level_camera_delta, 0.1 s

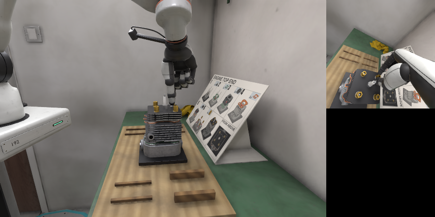R 33 136 601, -1 100 0, 22 0 98, 0, tips 21 52 176, 23 81 177, 9 64 89, -14 60 80, -31 59 72. Base. Camera 1144, 0 28 96, 100 1 0

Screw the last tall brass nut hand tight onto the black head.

R500500500500500499501t503516495i502484495m500500500r500502499l501500500 B500500500
